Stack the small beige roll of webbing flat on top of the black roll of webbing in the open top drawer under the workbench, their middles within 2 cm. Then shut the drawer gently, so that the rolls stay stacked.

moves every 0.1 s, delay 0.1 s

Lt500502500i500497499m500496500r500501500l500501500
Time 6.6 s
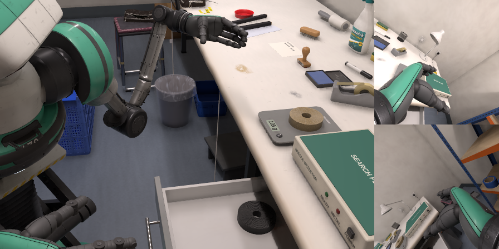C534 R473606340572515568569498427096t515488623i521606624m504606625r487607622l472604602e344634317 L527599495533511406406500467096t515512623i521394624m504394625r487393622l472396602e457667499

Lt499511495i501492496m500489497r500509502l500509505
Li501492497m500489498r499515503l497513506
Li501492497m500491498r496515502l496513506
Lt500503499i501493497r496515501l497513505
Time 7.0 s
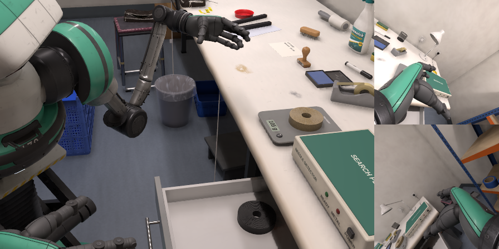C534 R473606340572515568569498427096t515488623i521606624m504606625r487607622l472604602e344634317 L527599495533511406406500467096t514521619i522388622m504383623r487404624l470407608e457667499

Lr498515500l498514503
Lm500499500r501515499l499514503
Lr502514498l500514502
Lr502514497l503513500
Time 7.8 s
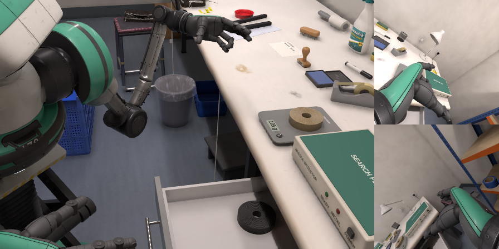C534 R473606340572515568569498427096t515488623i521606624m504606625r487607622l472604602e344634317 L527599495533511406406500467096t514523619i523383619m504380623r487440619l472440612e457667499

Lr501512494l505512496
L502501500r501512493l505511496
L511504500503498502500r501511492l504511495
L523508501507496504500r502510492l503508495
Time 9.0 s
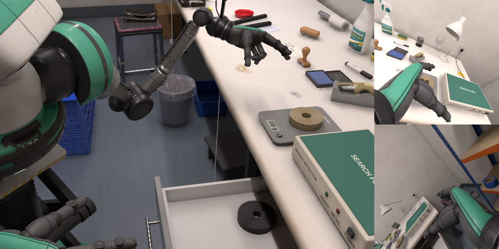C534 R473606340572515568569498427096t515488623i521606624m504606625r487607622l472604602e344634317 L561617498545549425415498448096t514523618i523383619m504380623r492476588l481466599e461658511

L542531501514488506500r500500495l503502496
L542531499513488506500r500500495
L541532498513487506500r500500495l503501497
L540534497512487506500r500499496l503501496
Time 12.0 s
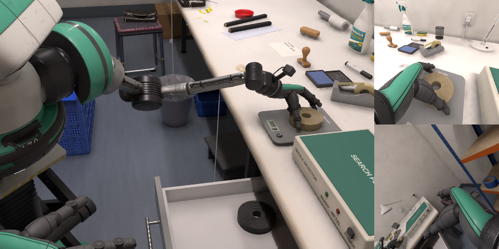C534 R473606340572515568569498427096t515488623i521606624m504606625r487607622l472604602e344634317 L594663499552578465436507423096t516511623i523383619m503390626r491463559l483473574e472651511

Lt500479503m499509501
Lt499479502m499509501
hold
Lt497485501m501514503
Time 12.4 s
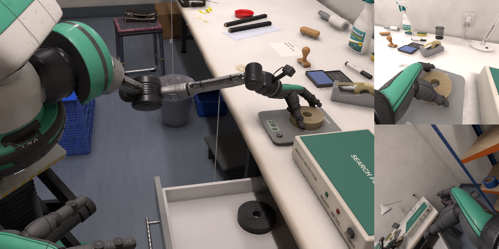C534 R473606340572515568569498427096t515488623i521606624m504606625r487607622l472604602e344634317 L594663499552578465436507423096t518498627i523383619m501388625r491462559l483473573e471652511

Lt497489501m501517503
hold
hold
L499499499
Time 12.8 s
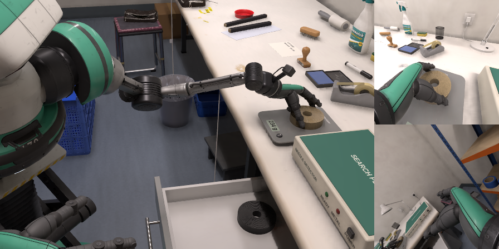C534 R473606340572515568569498427096t515488623i521606624m504606625r487607622l472604602e344634317 L594663499552578465436508423096t517497627i523383619m500387625r491462559l483473573e471652511

L496491497
L491482494500499500500
L480476487500497500500
L469479480500496500500e487507502
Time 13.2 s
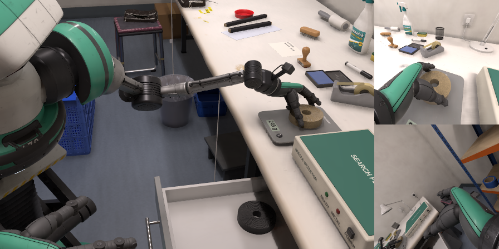C534 R473606340572515568569498427096t515488623i521606624m504606625r487607622l472604602e344634317 L592660498552578465437507423096t516497627i523383619m500387625r491462559l483473573e471652512

L460484474500495500500e482511500
L455489470500494500500e480513498
L452493468499494500500e479514496
L451498466499494500500e480513495
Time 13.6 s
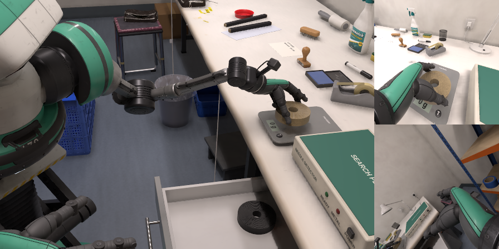C534 R473606340572515568569498427096t515488623i521606624m504606625r487607622l472604602e344634317 L578653489555578469443508419096t516497627i523383619m500387625r491462559l483473573e465656511

L452502466500494500500e481512494
L452504466500494501500e483511493
L453508466500494501500e484510493
L454512465499494501500e485509493
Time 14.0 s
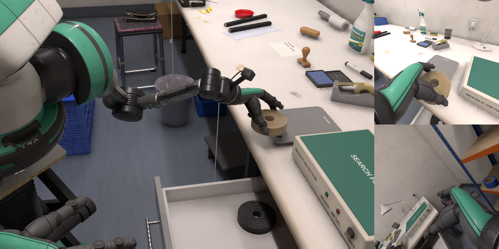C534 R473606340572515568569498427096t515488623i521606624m504606625r487607622l472604602e344634317 L559653476557577474450508414096t516497627i523383619m500387625r491462559l483473573e457661509

L456518465499495500500e485509493
L459524467499495500500e485508493
L465534470500495501500e484508493
L473542475500495501500e483507493
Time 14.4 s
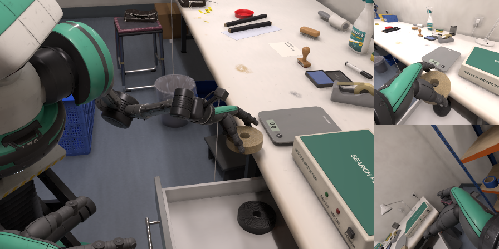C534 R473606340572515568569498427096t515488623i521606624m504606625r487607622l472604602e344634317 L541660462560577478457507410096t516497627i523383619m500387625r491462559l483473573e450664507

L485551483500495501500e483506493
L497555491499495500500e486506493
L509555498499495500500e492505493
L517554503500496500500e498505491
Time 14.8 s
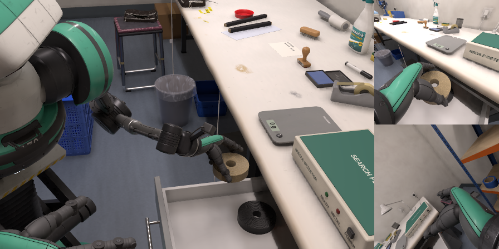C534 R473606340572515568569498427096t515488623i521606624m504606625r487607622l472604602e344634317 L534679455561577482464507407096t516497627i523383619m500387625r491462559l483473573e444667504

L524550506500496500500e505505489
L527549508500496500500e510505488
L529546509499496500500e513505486
L528543509500497500500e514505486
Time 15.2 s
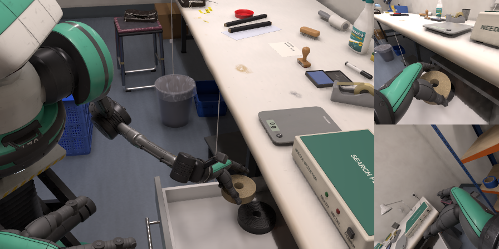C534 R473606340572515568569498427096t515488623i521606624m504606625r487607622l472604602e344634317 L543701457562577486470507405096t516497627i523383619m500387625r491462559l483473573e445669500

L522535507500498500500e513503488
L515525505
L508512502
hold
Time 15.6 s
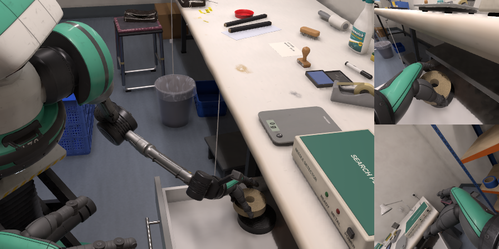C534 R473606340572515568569498427096t515488623i521606624m504606625r487607622l472604602e344634317 L552716460562577488473507404096t516497627i523383619m500387625r491462559l483473573e450670495

hold
L500499501
hold
hold
L507504501
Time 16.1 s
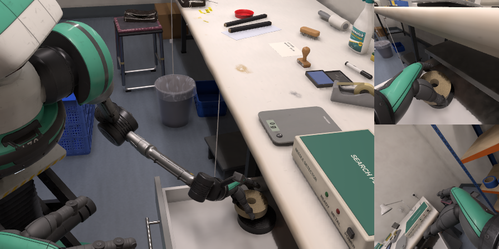C534 R473606340572515568569498427096t515488623i521606624m504606625r487607622l472604602e344634317 L553717460562577488473507404096t516497627i523383619m500387625r491462559l483473573e450670494

L513509502
L515513502
L511514502
L506511501
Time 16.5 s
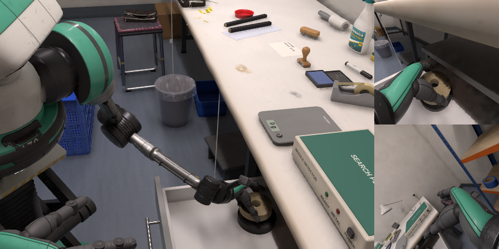C534 R473606340572515568569498427096t515488623i521606624m504606625r487607622l472604602e344634317 L558721461562577488473507404096t516497627i523383619m500387625r491462559l483473573e453671492

L502508500
L501506500
L501506501
L500504500
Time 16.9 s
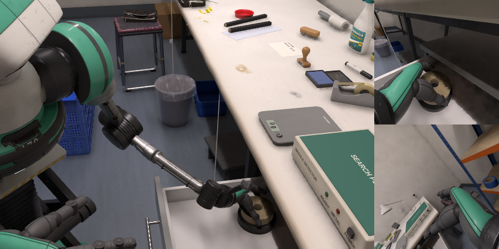C534 R473606340572515568569498427096t515488623i521606624m504606625r487607622l472604602e344634317 L559725461562577488473507404096t516497627i523383619m500387625r491462559l483473573e454671491

hold
hold
hold
Lt497507498m500492497
Lt496512497
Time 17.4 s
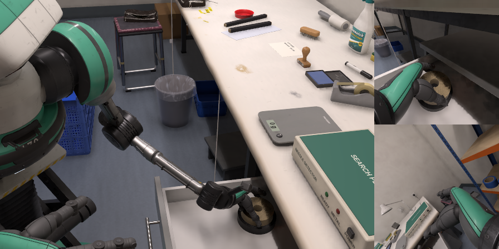C534 R473606340572515568569498427096t515488623i521606624m504606625r487607622l472604602e344634317 L559726461562577488473507404096t516497627i523383619m500387625r491462559l483473573e454671490

Lt497515496m500492497
Lt499509498m501492497
Lt499504499m503495499
Lt499502499m503496499
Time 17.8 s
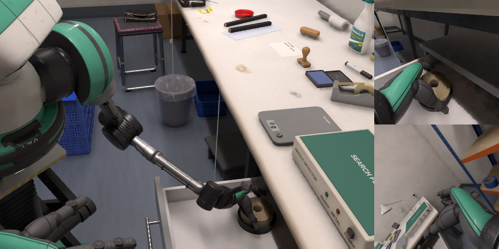C534 R473606340572515568569498427096t515488623i521606624m504606625r487607622l472604602e344634317 L559726461562577488473507404096t513511623i523383619m500377621r491462559l483473573e454671490

Lt499502499m503497499
hold
Lt500501500m501499500
Lt500501500
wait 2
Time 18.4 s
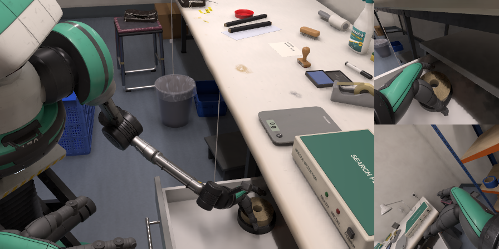C534 R473606340572515568569498427096t515488623i521606624m504606625r487607622l472604602e344634317 L559726461562577488473507404096t512513622i523383619m504373621r491462559l483473573e454671490

hold
L497489500501500500500
L493478500502501500500
L484470500505503499500e491496518
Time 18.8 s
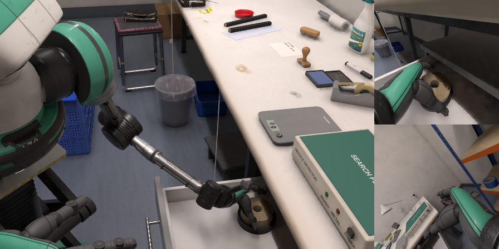C534 R473606340572515568569498427096t515488623i521606624m504606625r487607622l472604602e344634317 L558723461562577488473508404096t512514622i523383619m504373621r491462559l483473573e454671491

L474469500509505497500
L462469499513508496500
L453470499515509495500
L448473500516510495500e474484532
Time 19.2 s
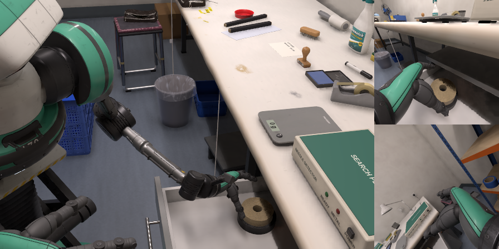C534 R473606340572515568569498427096t515488623i521606624m504606625r487607622l472604602e344634317 L546711461564576494465522409096t512514622i523383619m504373621r491462559l483473573e448669499

L447477501516511495500e477481533
L446480503517512496500e479477533
L444483504517512496500e479475532
L443485506516513496500e482470532
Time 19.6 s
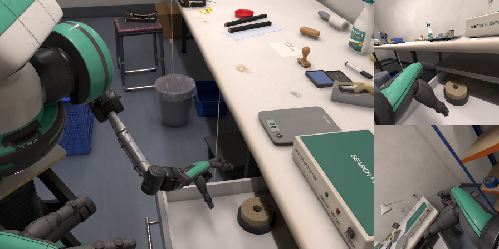C534 R473606340572515568569498427096t515488623i521606624m504606625r487607622l472604602e344634317 L525701462569573500454544423096t512514622i523383619m504373621r491462559l483473573e438662512

L443489510515513496500e485466532
L443493515514514496500e489461533
L444498519513515497500e493458531
L446505525512517497500e499456529
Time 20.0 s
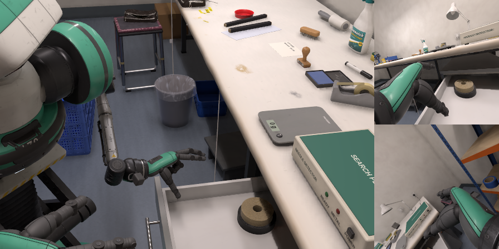C534 R473606340572515568569498427096t515488623i521606624m504606625r487607622l472604602e344634317 L502697467573569502444560443096t512514622i523383619m504373621r491462559l483473573e432648525

L449509529511518497500e504458523
L451515533511518497500e508464518
L453518534510517498500
L455524534511517498500
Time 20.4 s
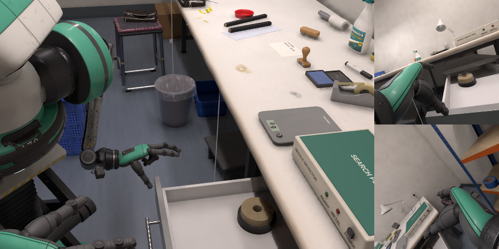C534 R473606340572515568569498427096t515488623i521606624m504606625r487607622l472604602e344634317 L482701478575566494436570468096t512514622i523383619m504373621r491462559l483473573e433632535

L457527531511517499500
L460534525512516501500
L463540517514514504500
L470545505515511506500
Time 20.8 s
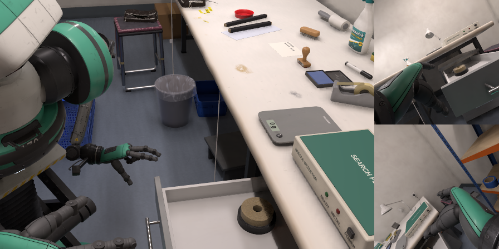C534 R473606340572515568569498427096t515488623i521606624m504606625r487607622l472604602e344634317 L465713489573568488432573495096t512514622i523383619m504373621r491462559l483473573e432628536

L478546495515508507500
L490540489513505507500
L500530489511503507500
L508519493507501505500
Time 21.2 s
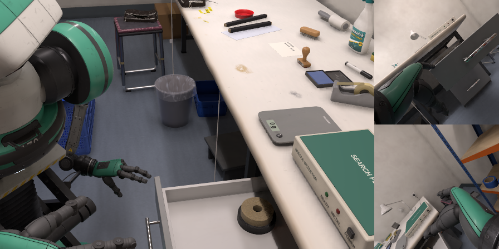C534 R473606340572515568569498427096t515488623i521606624m504606625r487607622l472604602e344634317 L457731488566575494427566516096t512514622i523383619m504374621r491462559l483473573e426637532

L513510498
L518504501501500501500
L524501504
L535501506m500497499
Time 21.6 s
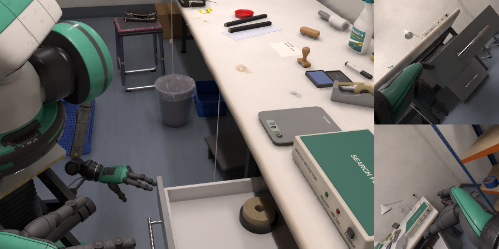C534 R473606340572515568569498427096t515488623i521606624m504606625r487607622l472604602e344634317 L462734487564577498425563520096t512514622i523383619m504374621r491462559l483473573e427639530

L544500508m500496498
L552500509500500501500
L555500509m499495498
L556499509m498496498
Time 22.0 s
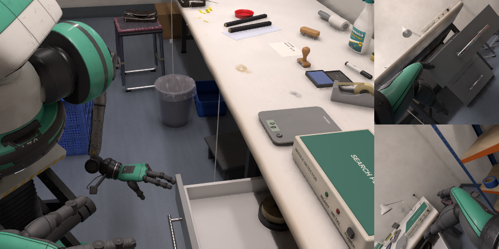C534 R473606340572515568569498427096t515488623i521606624m504606625r487607622l472604602e344634317 L479735490564577498425563520096t511514622i523383619m504373620r491462559l483473573e435638532

L556499509
L555499509
L555499509m500497499
L555499509
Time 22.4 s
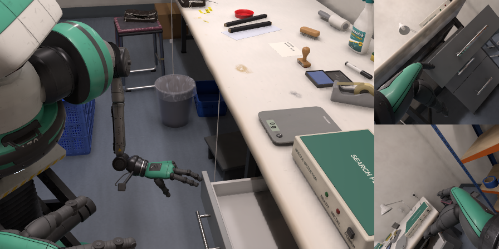C534 R473606340572515568569498427096t515488623i521606624m504606625r487607622l472604602e344634317 L498735494564577498425563520096t511514622i523383619m503373620r491462559l483473573e445636533

L555499510m502498499
L554500510
L554500509m503498499
L553500508
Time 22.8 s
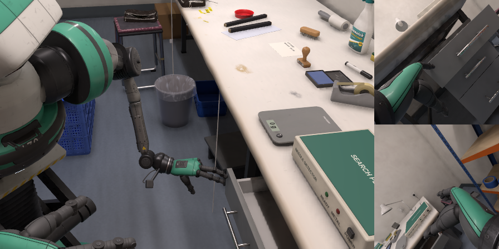C534 R473606340572515568569498427096t515488623i521606624m504606625r487607622l472604602e344634317 L523735498564577498425563520096t511514622i523383619m505373620r491462559l483473573e452636531

L550499509m501498500
L543500508m498498499
L535500506m496497499
L525500504m494497498
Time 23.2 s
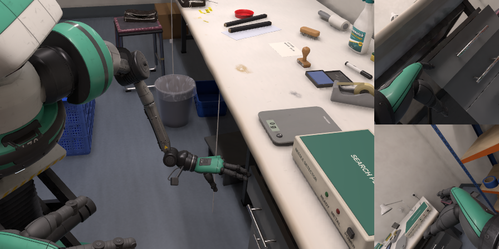C534 R473606340572515568569498427096t515488623i521606624m504606625r487607622l472604602e344634317 L542735501564577498425563520096t511514622i523383619m506373621r491462559l483473573e458639528

L518499504m494497498
L513500503
L510500502m500501500
Lm502501500
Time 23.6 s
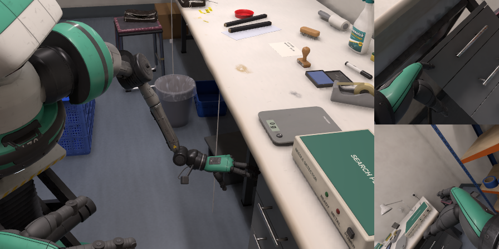C534 R473606340572515568569498427096t515488623i521606624m504606625r487607622l472604602e344634317 L548734502564577498425563520096t511514622i523383619m501372620r491462559l483473573e461640526

L506501501500500501500m500499500
hold
hold
hold
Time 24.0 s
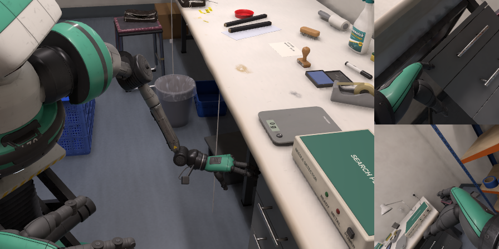C534 R473606340572515568569498427096t515488623i521606624m504606625r487607622l472604602e344634317 L549734502565576498426564520096t511514622i523383619m503375621r491462559l483473573e461641526

L496500499m499497499
L486499497m499498499
L471496495
L460492493
L456487493
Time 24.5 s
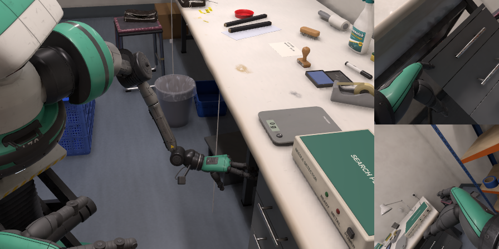C534 R473606340572515568569498427096t515488623i521606624m504606625r487607622l472604602e344634317 L544734501564577498425563520096t511514622i523383619m502373620r491462559l483473573e460639528

L458485493e501476511
L467487494e503480508
L477490496e501487505
L488495498
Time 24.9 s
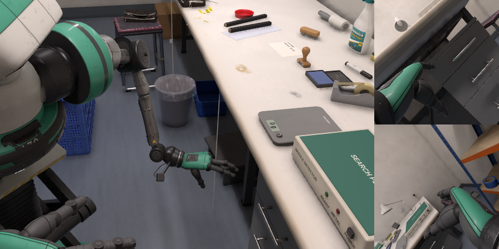C534 R473606340572515568569498427096t515488623i521606624m504606625r487607622l472604602e344634317 L528728499563577498424562520096t511514622i523383619m502373620r491462559l483473573e459630532

hold
L499500500
hold
hold
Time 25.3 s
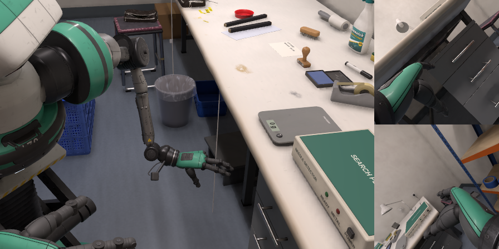C534 R473606340572515568569498427096t515488623i521606624m504606625r487607622l472604602e344634317 L524727498563577498425562520096t512514622i523383619m502373620r491462559l483473573e458628533

hold
hold
hold
hold
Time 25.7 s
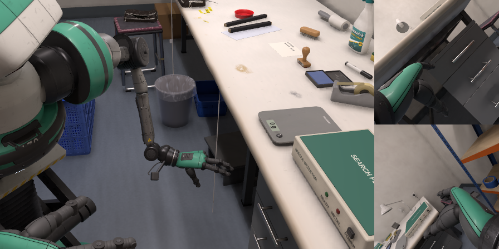C534 R473606340572515568569498427096t515488623i521606624m504606625r487607622l472604602e344634317 L524727498563577498425562520096t512514622i523383619m502373620r491462559l483473573e459628533

hold
hold
hold
hold
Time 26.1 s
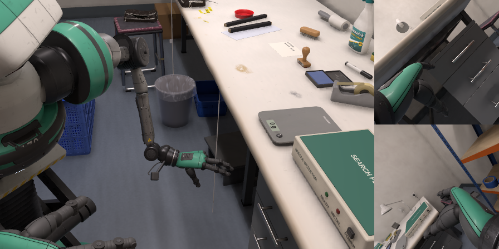C534 R473606340572515568569498427096t515488623i521606624m504606625r487607622l472604602e344634317 L524727498563577498425562520096t512514622i523383619m502373620r491462559l483473573e459628533

done
